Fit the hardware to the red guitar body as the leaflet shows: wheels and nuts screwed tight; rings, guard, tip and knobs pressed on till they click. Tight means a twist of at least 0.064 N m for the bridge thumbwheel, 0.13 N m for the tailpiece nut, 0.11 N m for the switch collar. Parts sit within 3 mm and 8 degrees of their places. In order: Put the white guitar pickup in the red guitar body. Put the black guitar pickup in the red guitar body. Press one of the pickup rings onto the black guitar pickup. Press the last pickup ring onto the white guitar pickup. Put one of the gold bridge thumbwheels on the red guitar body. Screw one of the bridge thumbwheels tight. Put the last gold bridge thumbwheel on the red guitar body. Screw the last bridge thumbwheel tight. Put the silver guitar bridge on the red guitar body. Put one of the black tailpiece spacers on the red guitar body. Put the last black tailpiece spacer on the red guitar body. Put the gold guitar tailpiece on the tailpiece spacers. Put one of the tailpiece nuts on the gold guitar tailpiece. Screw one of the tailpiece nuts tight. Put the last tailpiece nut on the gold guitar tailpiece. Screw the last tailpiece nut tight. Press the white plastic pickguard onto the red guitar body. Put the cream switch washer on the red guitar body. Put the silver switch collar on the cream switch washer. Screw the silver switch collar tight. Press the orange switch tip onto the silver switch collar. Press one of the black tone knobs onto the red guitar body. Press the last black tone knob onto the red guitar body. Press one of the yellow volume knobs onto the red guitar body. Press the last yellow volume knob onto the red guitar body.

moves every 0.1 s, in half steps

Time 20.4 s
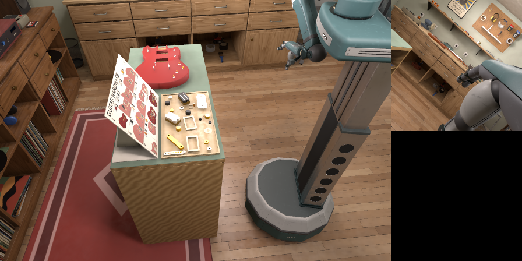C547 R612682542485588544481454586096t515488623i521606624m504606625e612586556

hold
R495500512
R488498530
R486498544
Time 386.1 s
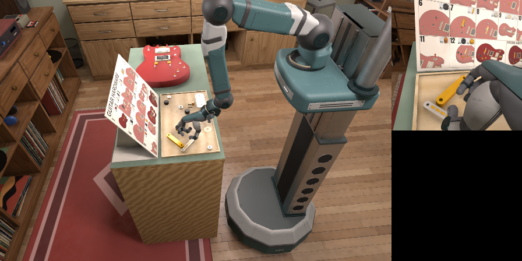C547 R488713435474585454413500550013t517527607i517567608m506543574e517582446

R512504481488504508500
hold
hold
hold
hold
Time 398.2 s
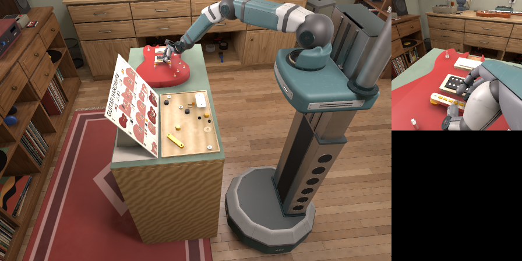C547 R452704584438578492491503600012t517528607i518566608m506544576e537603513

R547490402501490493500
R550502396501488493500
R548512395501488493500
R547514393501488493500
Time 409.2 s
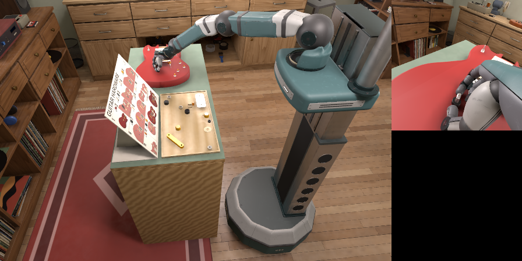C547 R440712571459590484464500593013t518527606i518565607m506544569e533620507

Rm500500504
Ri499502501m500500503
hold
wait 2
R501478501i499502500
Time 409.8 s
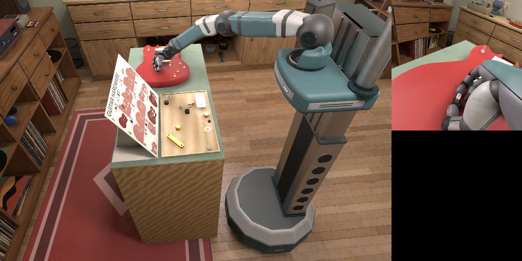C547 R440712571459590484464500593012t518528606i518565608m506543574e533620507

R504456498
R517448475500498497500
R536460446501492496500i500499500
R552476423502488491500
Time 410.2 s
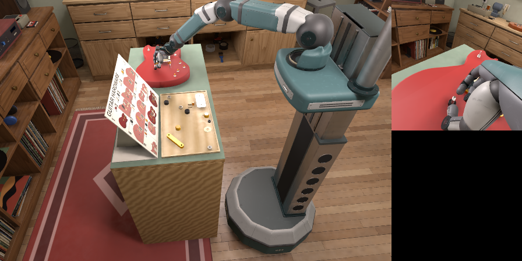C547 R444704567461591484462500593013t518528606i517567608m506544574e532602507

R562494413504486490500
R564506410504484490500
R566510408504484490500
R564512407504484490500
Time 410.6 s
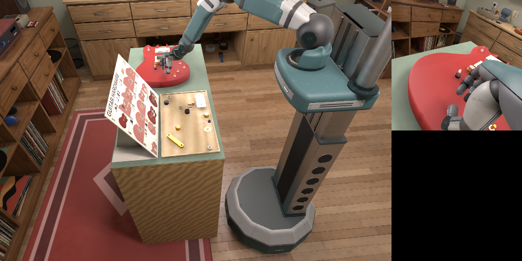C547 R458704549468593484453499588012t518528606i517566608m506544574e532585503

R564512407504484490500
R564512407504484490500
R564512407504482490500
R566512408504482490500
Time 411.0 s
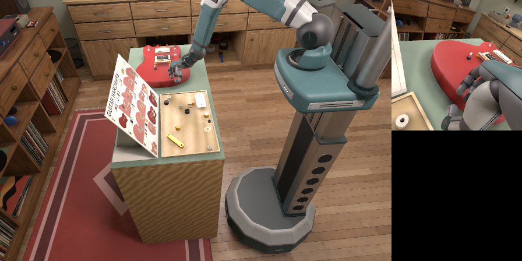C547 R471706531475596484443499582012t518528606i517566608m506544574e533576498

R564512410504482493500
R563512408504482493500
R564512407504480493500
R564512407504478493500
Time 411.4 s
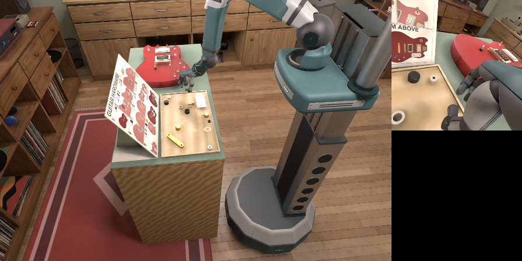C547 R485708512482597484433500574012t518528606i517566608m506544574e531572493

R563512408505478494500
R563512408505476494500
R563512408505476494500
R564512407505474494500
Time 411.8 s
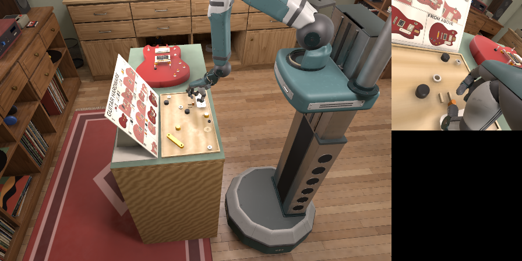C547 R499711494489598487421499562012t518528606i517566608m506544574e528571487

R564512407505474494500
R562512413505474494500
R555510420506474497500
R540508439504480498500
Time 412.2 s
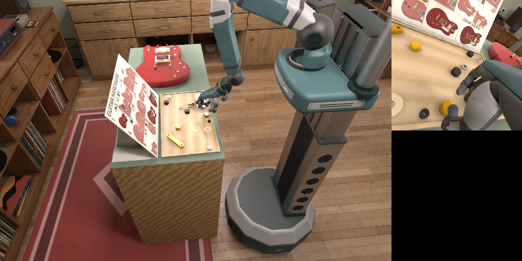C547 R512713477494599490411500546012t518528606i517566608m506544574e523575479

R528506458501486499500
R512502478
hold
hold
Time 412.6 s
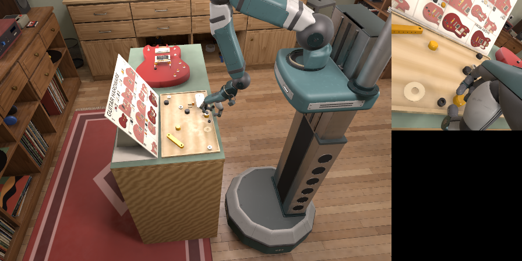C547 R516714472495599490408500540012t518528606i517566608m506544574e522577475

hold
R491514492500496500500
R484528485500492500500
R483536489
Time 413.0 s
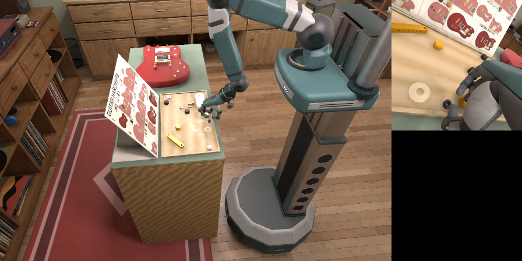C547 R514716470496599490407500538012t518528606i517566608m506544574e520580474

R486532498
R487520505500500500500
R486508506
R485502505
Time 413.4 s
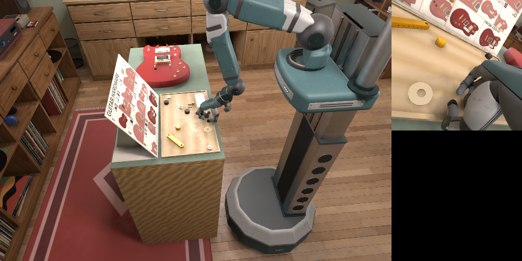C547 R511721470496599490407500537012t518528606i517566608m506544574e519584474

R485502505
R490504505
hold
R499502501
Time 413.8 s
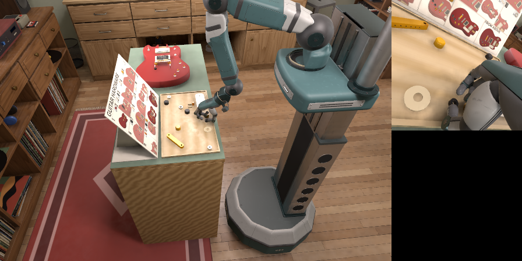C547 R509722471496599490407500537012t518528606i517566608m506544574e519584474

hold
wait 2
R501500499t500505500i501495500
R503500497
R503500497i501495500
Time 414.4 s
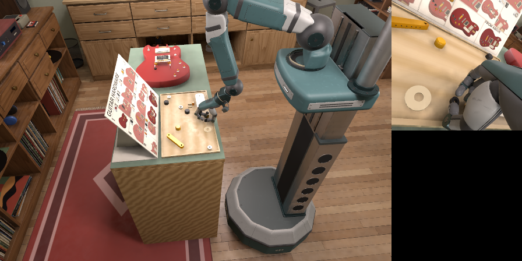C547 R509722471496599490407500537006t518532606i518562608m506544574e519584474

Ri500495500
Rt500501500i500495500
Rt500501500i500495500
Rt500498500i500499499
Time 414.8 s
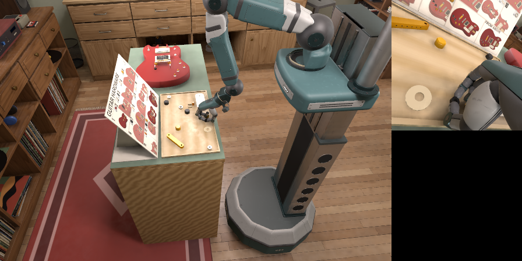C547 R509722471496599490407500537003t518533606i518558609m506544574e519584474

Rt500501499i500498498m500500499
Rt501502499i501498498m500500497
Rt501504499i501497499
Rt500503499m500500497
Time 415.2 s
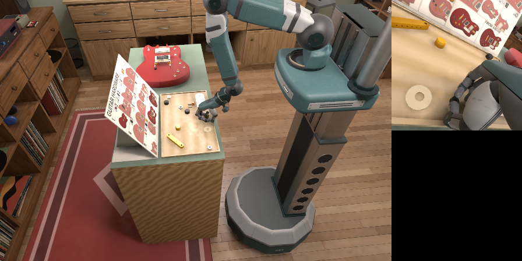C547 R510722471496599490407500537003t518533606i519558608m506544571e519584474

Ri500496499m500500497
Rm500500497
Rt500503499m500500497
R500500500
Rm500500497
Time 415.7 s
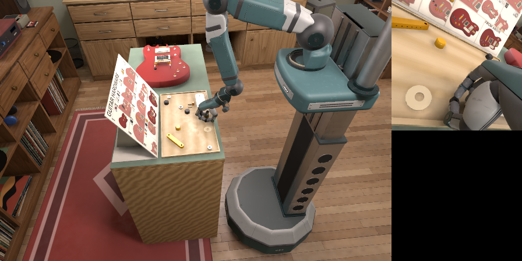C547 R510722471496599490407500537003t518533606i518558608m506544567e519584474

R500498500
R500496500
R500494500
R500492500
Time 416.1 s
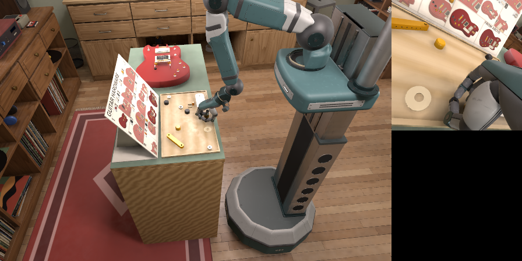C547 R510721471496599490407500537002t518533607i518558608m506544565e519583474

R500488500
R500488500
hold
R500498500
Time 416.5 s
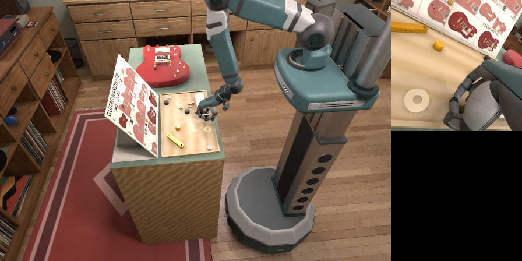C547 R510719471496599490407500537002t518533607i518558608m506544565e520581473

hold
hold
R492484514500504500500
R484468535500510500500
R473464562500516500500
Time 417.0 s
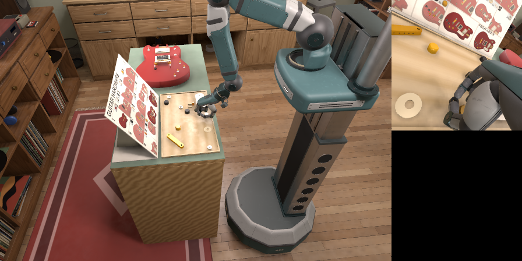C547 R508716474496599490408500540002t518533607i518558608m506544565e521577475

R462472585500522500500
R455480602500524500500
R453486607500522500500
R455488608500520500500
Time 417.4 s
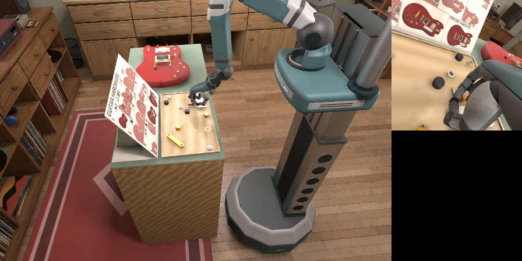C547 R499711492494599490416500554002t518533607i518558608m506544565e528571485

R453488609500520500500
R453488609500518500500
R453490609500516500500
R455490608501516501500
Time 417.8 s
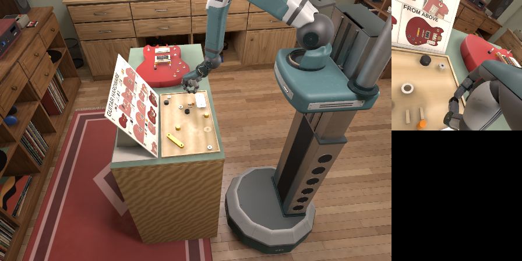C547 R489709514493599491423501564002t518533607i518558608m506544565e532571494

R456488606501514501500
R456488606501514501500
R455490608500512500500
R455490608500512500500
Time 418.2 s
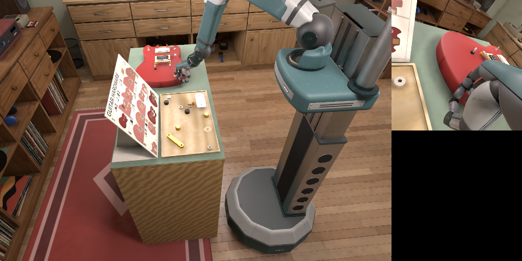C547 R479707536492599491430501571002t518533607i518558608m506544565e535575501

R455488608501512501500
R453488607501510501500
R455490605501510501500
R456490601501508501500
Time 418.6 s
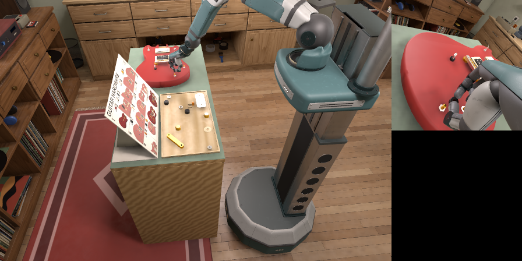C547 R469705558491599492436501577002t518533607i518558608m506544565e536583507

R461490592501508501500
R470492571501506501500
R481496547501504501500
R491498522
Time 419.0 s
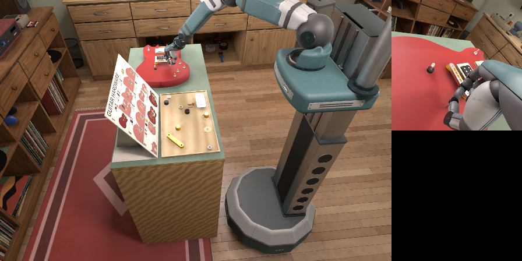C547 R463703573490599492439500579002t518533607i518558608m506544565e537593511

R499500507
hold
hold
R500500500
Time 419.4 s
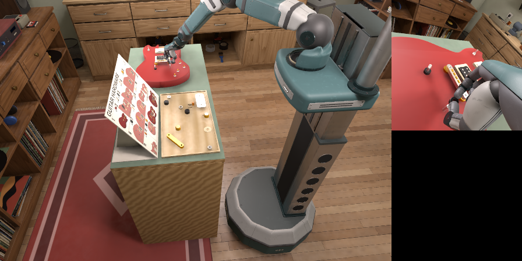C547 R462703574490599492439500579002t518533607i518558608m506544565e537594511

hold
hold
R500506500499504501500
R501512501497506503500
R501514501497506503500
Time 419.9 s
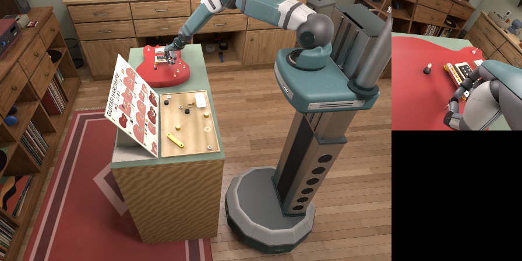C547 R462705574489599491441500581002t518533607i518558608m506544565e537595512

R500512500
R500510500
hold
hold
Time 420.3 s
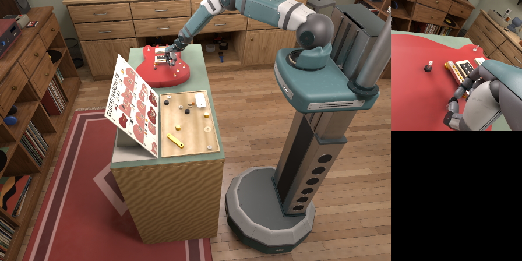C547 R463706574488599491442500581002t518533607i518557608m506544565e537597512

hold
R499510501499504501500
R499522501497506503500
R500528503
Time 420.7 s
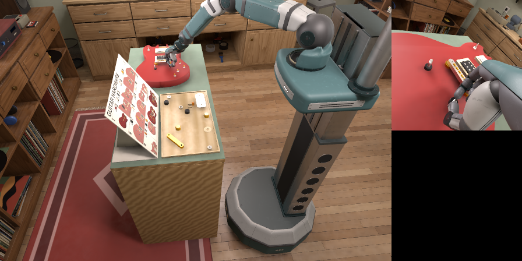C547 R463709574487599490444501583003t518533607i518557608m506544565e537598512

R500528503500502503500
R499518501
R499506501
hold
hold
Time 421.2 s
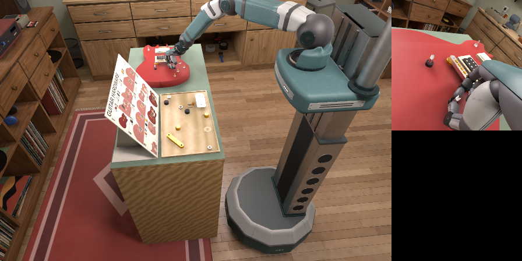C547 R463711574485599491444500583003t518533607i518557608m506544565e537601512

Rt499502499i500498499
Rt501500500i500499500
Rt500497501i500502500
Rt500495501i499505500
Rt500494500i499509499m500500502
Rt499494501i499507500m500500505
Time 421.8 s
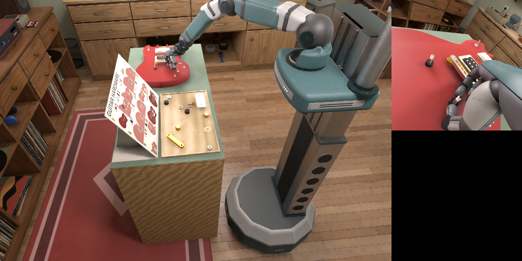C547 R462712574486599491444500583011t518527607i518563608m506544566e537602512

Rt499499499m500500506
Rt500502499i500501500m500500506
R499500499t500503499m500500504
R500500500m500500503
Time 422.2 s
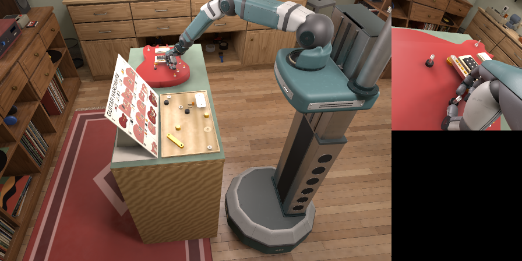C547 R462712574486599491444500583012t518528607i517566608m506543573e537602512

hold
hold
hold
R500478500t499496500i499503500
R500456494500498500500
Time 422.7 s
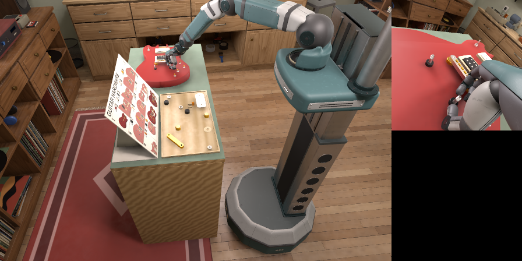C547 R462711574486599491444500583012t517528607i517566608m506543574e537600512

R501450466501490496500
R506462432504482493500t500499500i500501500
R508480406507474490500
R507496392509468490500
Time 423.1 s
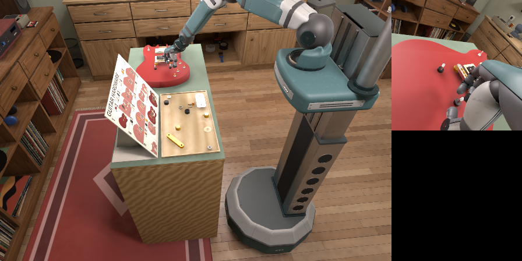C547 R464703563491599492435500576016t517525607i517569608m506543574e536586508

R508506388509466490500
R507510387509466490500
R507510387509466490500
R507510387511466491500
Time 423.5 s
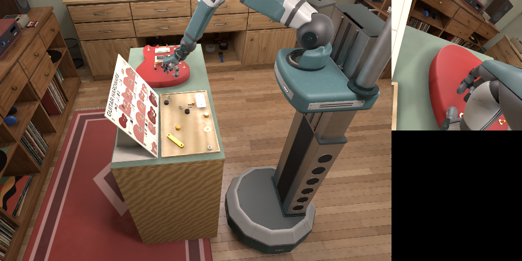C547 R466704540499600499419499558016t517525607i517569608m506543574e532578500

R505512388510466493500
R505512388510466493500
R506510391511464494500
R506510394511464494500
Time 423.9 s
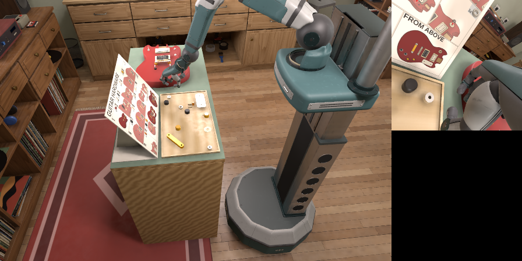C547 R467706521502600506408500539016t517525607i517569608m506543574e528574490

R506512396511466497500
R506510396511466497500
R506510396511464497500
R506508399513464498500
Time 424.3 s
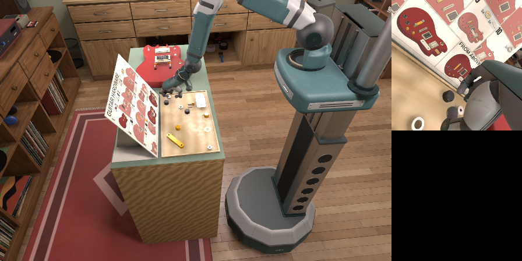C547 R469708498502599517401500512016t517525607i517569608m506543574e525573480

R506510402511466500500
R506510402511466500500
R506510402511466502500
R507510403511464502500
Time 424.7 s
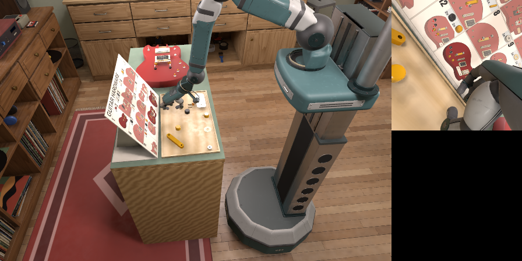C547 R470710479496597525401500487016t517525607i517569608m506543574e522573469

R507510403511464502500
R508510406511466502500
R508508406512466505500
R508508406512466505500
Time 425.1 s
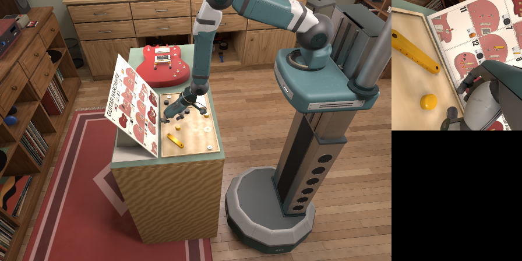C547 R471712460487594532407500462016t517525607i517569608m506543574e520575457

R509510408512466505500
R508510412510468507500
R506506429509474505500
R504504452504482504500
